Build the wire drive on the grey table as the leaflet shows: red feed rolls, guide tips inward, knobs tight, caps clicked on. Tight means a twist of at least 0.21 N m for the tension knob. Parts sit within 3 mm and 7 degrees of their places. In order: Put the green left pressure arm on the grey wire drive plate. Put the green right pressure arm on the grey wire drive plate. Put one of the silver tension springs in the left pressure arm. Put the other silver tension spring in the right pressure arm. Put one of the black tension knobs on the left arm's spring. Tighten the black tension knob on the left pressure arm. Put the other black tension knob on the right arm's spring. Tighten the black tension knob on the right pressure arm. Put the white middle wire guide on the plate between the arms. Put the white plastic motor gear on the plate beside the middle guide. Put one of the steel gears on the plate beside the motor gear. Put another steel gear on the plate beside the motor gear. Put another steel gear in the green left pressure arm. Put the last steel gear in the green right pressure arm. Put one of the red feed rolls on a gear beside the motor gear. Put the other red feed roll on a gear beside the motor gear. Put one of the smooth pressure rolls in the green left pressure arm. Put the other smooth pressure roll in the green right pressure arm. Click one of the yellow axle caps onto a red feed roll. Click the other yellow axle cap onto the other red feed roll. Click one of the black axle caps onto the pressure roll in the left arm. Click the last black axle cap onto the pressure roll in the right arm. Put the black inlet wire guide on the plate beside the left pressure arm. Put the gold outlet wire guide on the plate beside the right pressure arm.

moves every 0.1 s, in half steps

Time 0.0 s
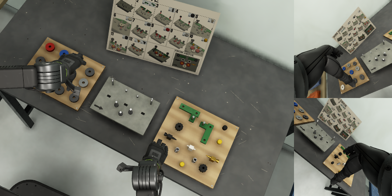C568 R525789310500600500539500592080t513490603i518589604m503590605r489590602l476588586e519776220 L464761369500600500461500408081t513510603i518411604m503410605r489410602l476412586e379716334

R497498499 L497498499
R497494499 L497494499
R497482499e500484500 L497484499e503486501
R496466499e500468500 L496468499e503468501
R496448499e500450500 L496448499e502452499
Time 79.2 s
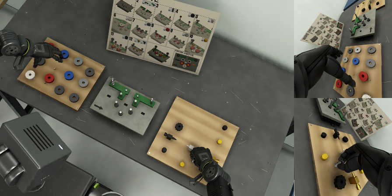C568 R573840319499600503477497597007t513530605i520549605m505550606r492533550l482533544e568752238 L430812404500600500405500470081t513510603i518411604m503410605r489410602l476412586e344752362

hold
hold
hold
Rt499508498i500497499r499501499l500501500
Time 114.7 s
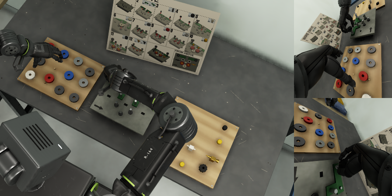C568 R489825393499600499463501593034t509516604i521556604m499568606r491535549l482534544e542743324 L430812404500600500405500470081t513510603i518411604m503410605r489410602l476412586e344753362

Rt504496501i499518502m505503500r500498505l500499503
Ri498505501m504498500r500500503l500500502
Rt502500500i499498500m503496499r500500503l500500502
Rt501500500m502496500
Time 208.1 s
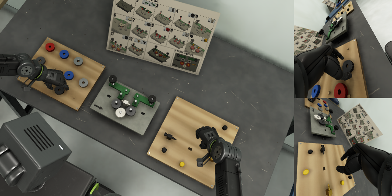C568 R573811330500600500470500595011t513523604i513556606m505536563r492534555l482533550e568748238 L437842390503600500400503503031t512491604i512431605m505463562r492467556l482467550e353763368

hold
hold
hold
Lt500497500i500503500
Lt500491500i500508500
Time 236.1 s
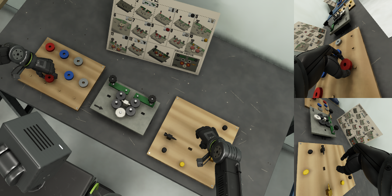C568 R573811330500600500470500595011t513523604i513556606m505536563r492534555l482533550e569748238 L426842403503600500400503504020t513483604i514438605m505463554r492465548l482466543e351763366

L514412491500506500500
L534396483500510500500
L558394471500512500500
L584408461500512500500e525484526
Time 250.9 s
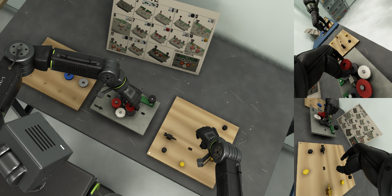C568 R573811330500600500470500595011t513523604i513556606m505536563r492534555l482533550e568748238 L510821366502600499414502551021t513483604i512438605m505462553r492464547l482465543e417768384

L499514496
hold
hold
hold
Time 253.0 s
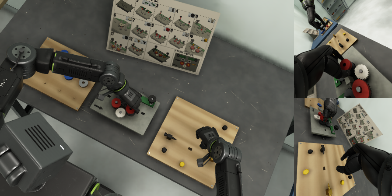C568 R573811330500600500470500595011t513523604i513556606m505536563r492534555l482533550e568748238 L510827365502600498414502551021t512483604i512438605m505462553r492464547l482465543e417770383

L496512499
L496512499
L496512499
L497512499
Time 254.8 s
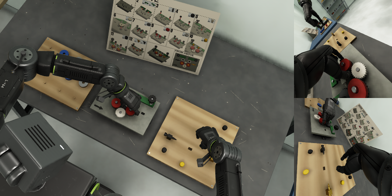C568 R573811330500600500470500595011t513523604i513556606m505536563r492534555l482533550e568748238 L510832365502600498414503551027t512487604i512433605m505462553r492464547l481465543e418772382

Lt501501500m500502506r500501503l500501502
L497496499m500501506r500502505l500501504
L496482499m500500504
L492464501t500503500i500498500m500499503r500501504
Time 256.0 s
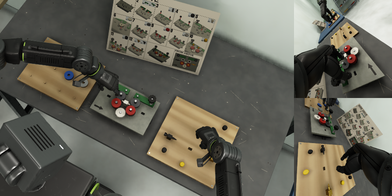C568 R573811330500600500470500595011t513523604i513556606m505536563r492534555l482533550e568748238 L487820381503600499406503534031t512491604i512431605m505463562r492467555l482467550e392764385

L395510571500478500500
L398518568500478500500
L408528561501478502500
L420536553501478502500
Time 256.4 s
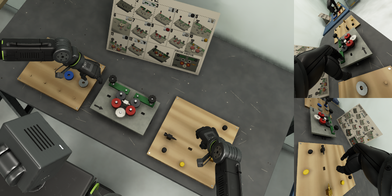C568 R573811330500600500470500595011t513523604i513556606m505536563r492534555l482533550e568748238 L470823392503600500403503522031t512491604i512431605m505463562r492467555l482467550e377764382

L437546541501480502500
L455552529500478500500
L470552518500478500500e487510492
L482548510500480500500
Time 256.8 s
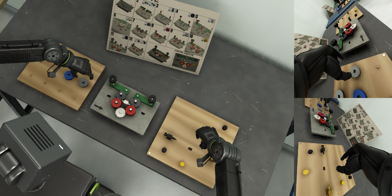C568 R573811330500600500470500595011t513523604i513556606m505536563r492534555l482533550e568748238 L462831398503600500401503510031t512491604i512431605m505463562r492467555l482467550e371766379

L491538505500486500500
L494528500
L497518499
L497512499
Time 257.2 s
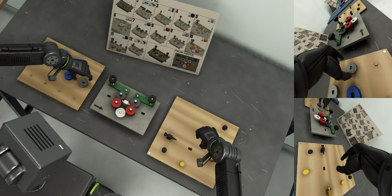C568 R573811330500600500470500595011t513523604i513556606m505536563r492534555l482533550e568748238 L461836399503600500400503504031t512491604i512431605m505463562r492467555l482467550e371767378

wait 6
L499498498
hold
hold
hold
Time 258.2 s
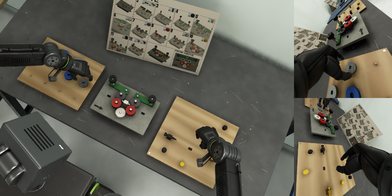C568 R573811330500600500470500595011t513523604i513556606m505536563r492534555l482533550e568748238 L461837399503600500400503504031t512491604i512431605m505463562r492467555l482467550e371767379

L499510498
L499520496
L499532496
L497536499
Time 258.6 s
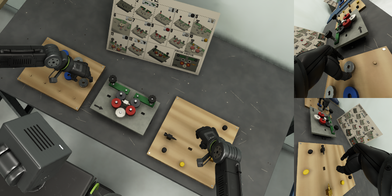C568 R573811330500600500470500595011t513523604i513556606m505536563r492534555l482533550e568748238 L461841399503600500400503504031t512491604i512431605m505463562r492467555l482467550e372769378

L497532499
L497522499
L497512499
hold
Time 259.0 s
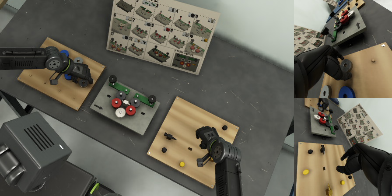C568 R573811330500600500470500595011t513523604i513556606m505536563r492534555l482533550e568748238 L461845399503600500400503504031t512491604i512431605m505463562r492467555l482467550e373771378

hold
Lt500497500i500503500
Lt500491500i500508500
Lt501497500i501502500
Lt500493499i501507499m500500499r500500499l501500499
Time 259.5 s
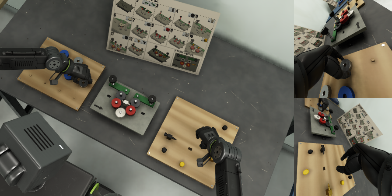C568 R573811330500600500470500595011t513523604i513556606m505536563r492534555l482533550e568748238 L461845399503600500400503504024t513486604i512436605m505463562r492467555l482467550e373771378

Lt500501500i500505500m500500501r499500500
Li500501500
Lt501495500i501504500m499500500
Lt501488498i501509498m500500497r500500498l500500498
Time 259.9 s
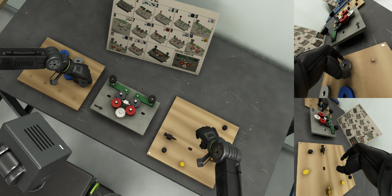C568 R573811330500600500470500595011t513523604i513556606m505536563r492534555l482533550e568748238 L461845399503600500400503504022t513485604i513438605m505463562r491467555l482467550e373771378

Lt501486498i501513497
Lm500500497r500500497l501500498
Lt501486498i502514497m500500497l501500498
Lr500500498
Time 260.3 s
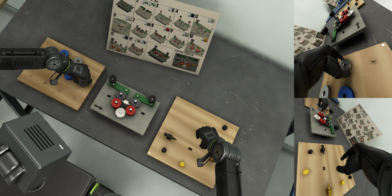C568 R573811330500600500470500595011t513523604i513556606m505536563r492534555l482533550e568748238 L461845399503600500400503504021t513484604i513439605m505463558r491467552l482467547e373771378

Lm500500497r500500498l500500498
hold
Lm500500498r500500498l500500498
L499490498m500500498r500499498
L499472498
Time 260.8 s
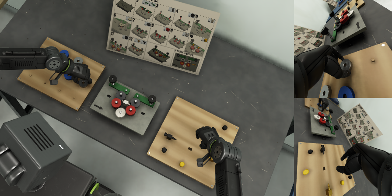C568 R573811330500600500470500595011t513523604i513556606m505536563r492534555l482533550e568748238 L461844399503600500400503504021t513484604i513439605m505463555r492467549l482467544e373771378

L501446497
L505416496500502500500m500499499r500499499l500499499
L516396491500504500500e495452512
L533386483500506500500
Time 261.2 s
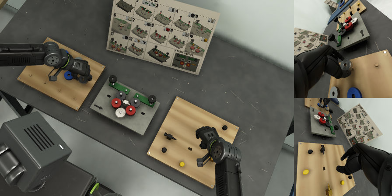C568 R573811330500600500470500595011t513523604i513556606m505536563r492534555l482533550e568748238 L462833398503600500400503505021t513484605i513439605m505462553r492466548l482466543e371766379

L554394472500506500500
L579412465500506500500r500499499l500499499
L597438457500506500500
L606464452500506500500
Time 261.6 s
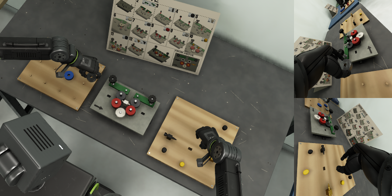C568 R573811330500600500470500595011t513523604i513556606m505536563r492534555l482533550e568748238 L473818393503600500400503508021t513484605i513439605m505462553r492465547l481465543e378761383

L608482451500506500500
L602496451500506500500e598506517
L591504457499506498500e590506512
L578510463499506498500
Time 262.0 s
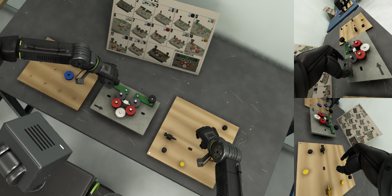C568 R573811330500600500470500595011t513523604i513556606m505536563r492534555l482533550e568748238 L491817386502600500401502512021t513484605i513439605m505462553r492465547l481465542e394762386

L562518470499506498500
L545524477502506499500
L527528485
L512526492
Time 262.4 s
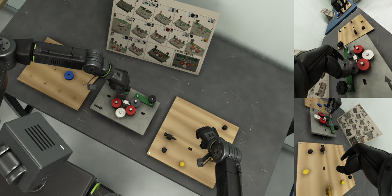C568 R573811330500600500470500595011t513523604i513556606m505536563r492534555l482533550e568748238 L500820382502600500401502515021t513484605i513439605m505462553r492465547l481465542e403764386

L503520497499502498500
L499514498
L497508499
hold
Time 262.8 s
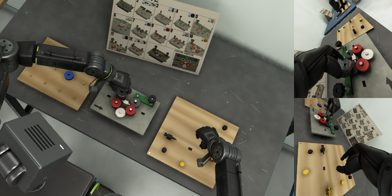C568 R573811330500600500470500595011t513523604i513556606m505536563r492534555l482533550e568748238 L501823381503600499401503516021t513484605i513439605m505462553r492465547l481465542e404766386

hold
hold
hold
hold
L496498499
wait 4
L496502499
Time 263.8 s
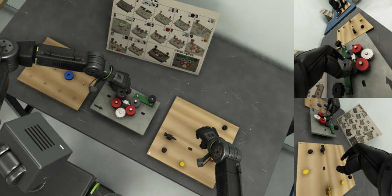C568 R573811330500600500470500595011t513523604i513556606m505536563r492534555l482533550e568748238 L501824381503600499401503516021t513484605i513439605m505462553r492465547l481465542e404766386

L493506498
L493510498
L496510499
L497512499
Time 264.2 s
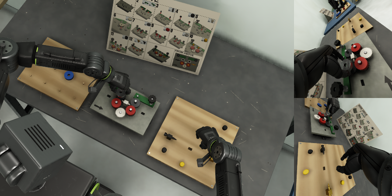C568 R573811330500600500470500595011t513523604i513556606m505536563r492534555l482533550e568748238 L500825381503600499401503516021t513484605i513439605m505462553r492465547l481465542e403767385

L497512499
L497512499502498499500
L497512499
L497512499
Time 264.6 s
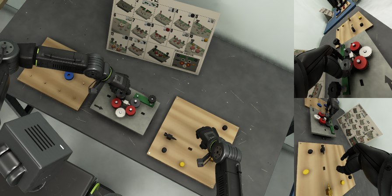C568 R573811330500600500470500595011t513523604i513556606m505536563r492534555l482533550e568748238 L500827381503600500401503515021t513484605i513439605m505462553r492465547l481465542e404768385

L497512499500500500500
L497512499
L497512499
L496512499
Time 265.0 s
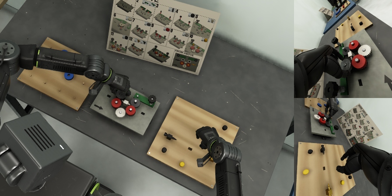C568 R573811330500600500470500595011t513523604i513556606m505536563r492534555l482533550e568748238 L500830381503600500401503515021t513484605i513439605m505462553r492465547l481465542e404769385

L496510499
L497506499
hold
hold
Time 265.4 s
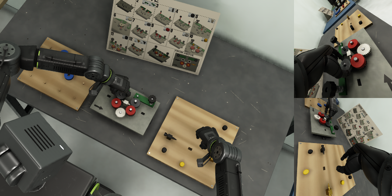C568 R573811330500600500470500595011t513523604i513556606m505536563r492534555l482533550e568748238 L500831381503600500401503515021t513484605i513439605m505462553r492465547l481465542e404770384

L497502499t501490498i501510498r500499500
Lt500497500i500503500r500499500
Lt500501500i500499500r500501500
Lt500501500i500499500r500501500
Lt500502500i500498500
Lt500502500i500498500
Lt500503500i500497500
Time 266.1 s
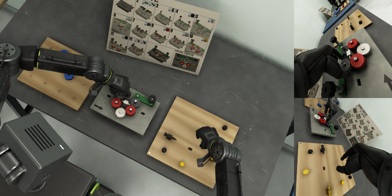C568 R573811330500600500470500595011t513523604i513556606m505536563r492534555l482533550e568748238 L500832381503600500401503515026t513487605i513435605m505462553r492465547l481465542e404770384

Lm500501503r500500501l500501502
Lm500501506r500501503
Lm500501506r500501506l501502505
L498496501m500500505l500500503
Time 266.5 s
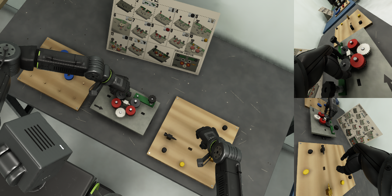C568 R573811330500600500470500595011t513523604i513556606m505536563r492534555l482533550e568748238 L500832381503600500401503515028t513489605i513434605m505464559r492466552l482467546e404770384

L496480501m500500503l500500502
L492460502t500502500i500497500m500500502r500500502l500500501
L476440518500498500500r500500502l501501503
L455430535m500500501e459458511
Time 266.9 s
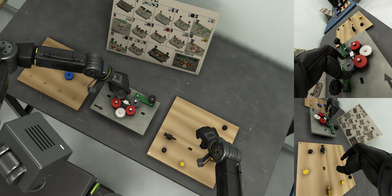C568 R573811330500600500470500595011t513523604i513556606m505536563r492534555l482533550e568748238 L499825383503600500401502515030t513490605i513431605m505464562r492466555l482467549e403768385

L430438558500496500500
L412452574500496500500r500500501
L403470585500494500500
L398482589498494501500
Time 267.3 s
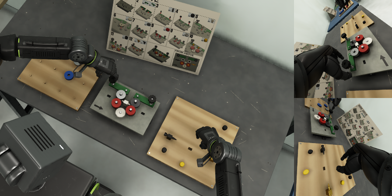C568 R573811330500600500470500595011t513523604i513556606m505536563r492534555l482533550e568748238 L485818395503600500401503512031t513491605i513431605m505464562r492466556l482467550e391762386

L396492589
L396502589500494500500e439496486
L398512589e447498485
L401522586500494500500
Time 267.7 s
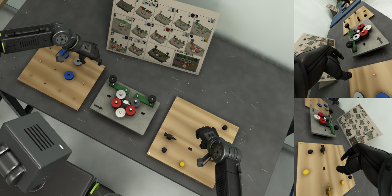C568 R573811330500600500470500595011t513523604i513556606m505536563r492534555l482533550e568748238 L468818410503600500400503509031t513491605i513431605m505464562r492466556l482467550e379762383

L409534577500494500500
L422546566
L440556550501494502500
L457562537
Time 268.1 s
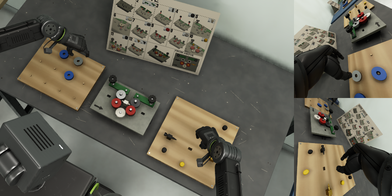C568 R573811330500600500470500595011t513523604i513556606m505536563r492534555l482533550e568748238 L456826421503600500400503506031t513491605i513431605m505464562r492466556l482467550e375765381

L473560521501494502500
L483554512502494499500
L491544505
L496532501
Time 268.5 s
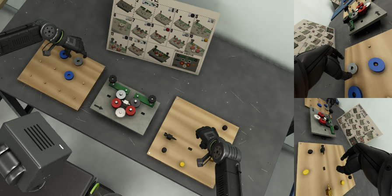C568 R573811330500600500470500595011t513523604i513556606m505536563r492534555l482533550e568748238 L454834423503600500400503504031t513491605i513431605m505464562r492466556l482467550e376769380

L497522499
L499512498
hold
hold
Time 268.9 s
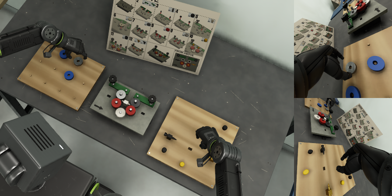C568 R573811330500600500470500595011t513523604i513556606m505536563r492534555l482533550e568748238 L454837424503600500400503503031t513491605i513431605m505464562r492466556l482467550e377771380

hold
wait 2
L497510499
L497522497
L497532497
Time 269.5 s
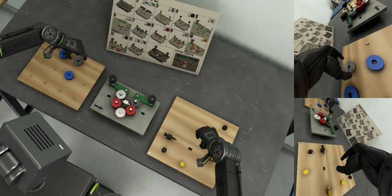C568 R573811330500600500470500595011t513523604i513556606m505536563r492534555l482533550e568748238 L453839423503600500400503503031t513491605i513431605m505464562r492466556l482467550e377772380

L497534499500500500500e515512502
L497530499
L499522498
L499512498
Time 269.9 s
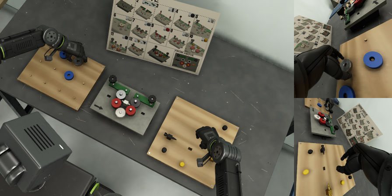C568 R573811330500600500470500595011t513523604i513556606m505536563r492534555l482533550e568748238 L453844423503600500400503503031t513491605i513431605m505464562r492466556l482467550e379773379

hold
hold
L497500499t500497500i500503500
Lt500492500i500508500
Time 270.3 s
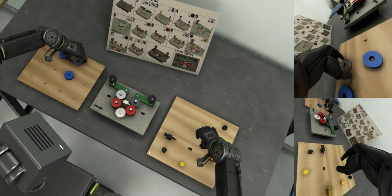C568 R573811330500600500470500595011t513523604i513556606m505536563r492534555l482533550e568748238 L453845423503600500400503503030t513490605i513431605m505464562r492466556l482467550e379774379

Lt500498500i500502500
Lt500493499i500506499m500500499r500500499l500500499
Lt501489498i501511498m500500497r500500497l500500498
Lt501486498i501513498
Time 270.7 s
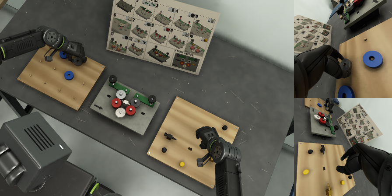C568 R573811330500600500470500595011t513523604i513556606m505536563r492534555l482533550e568748238 L453845423503600500400503503021t513484604i513438605m505463560r492466554l482467549e379774379

Lm500500497r500500498l501500498
Lt500487498i501513498m500500497r500500498l501499498
Lr500500498
Lm500500497r500500498l500500498
Lt501487497r500500498l500500498
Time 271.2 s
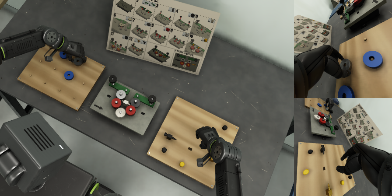C568 R573811330500600500470500595011t513523604i513556606m505536563r492534555l482533550e568748238 L453845423503600500400503503020t513484604i513438605m505463556r492466551l483467546e379774379

hold
Lm500500498r500500498l500500498
hold
hold
L499498498m500499499r499499499l500499499
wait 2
L499482498
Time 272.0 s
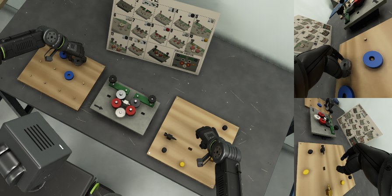C568 R573811330500600500470500595011t513523604i513556606m505536563r492534555l482533550e568748238 L454845423503600500400503503021t513483604i513438605m505462553r491465548l482466543e379774379

L501460497r500499499l500499500
L506430494500504500500
L512406486500510500500
L529394472500514500500
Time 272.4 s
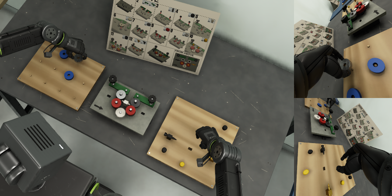C568 R573811330500600500470500595011t513523604i513556606m505536563r492534555l482533550e568748238 L455834422503600500400503506021t513483604i513438605m505462553r491464547l482465543e377770380

L546394460500516500500
L567408445498518501500e520458517
L580424435498518501500
L590444425498518501500
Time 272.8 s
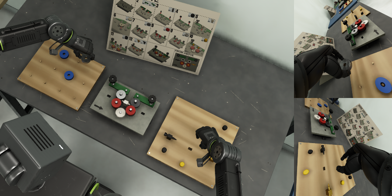C568 R573811330500600500470500595011t513523604i513556606m505536563r492534555l482533550e568748238 L464820415502600500401502515021t513483604i513438605m505462553r491464547l482465543e379763383

L594460420500516500500
L599474416500516500500
L601484414499516498500
L601492416499516498500e581502512
